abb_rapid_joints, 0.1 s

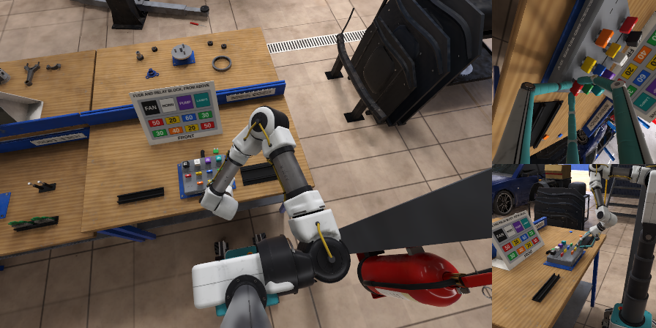R joints 98 -4 -133 119 -141 77 -37, 439 36 72, 66 4 -75, 75 -1 66, 20, tips 0 -11 196, 18 4 198, -19 5 198. Torso joints 498. Base. Camera 35 -14 1140, 40 -7 -91, -18 -98 0
MoveAbsJ [98.4,-4.4,-132.8,119.2,-140.9,77.3,-37.2], vmax, fine, tool0;
g_MoveTo 19.6;
Set_thumb [0.0,-10.8,195.7];
Set_index [18.1,3.7,197.7];
Set_middle [-18.7,4.6,197.8];
Set_torso [497.7];
Set_base [0.0,0.0,0.0];

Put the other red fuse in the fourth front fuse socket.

MoveAbsJ [97.7,-4.5,-133.2,118.7,-141.4,77.2,-37.0], vmax, fine, tool0;
g_MoveTo 4.5;
Set_thumb [0.0,-11.5,196.0];
Set_index [3.1,1.6,193.5];
Set_middle [-4.5,3.2,194.1];
Set_base [0.0,-0.1,0.0];
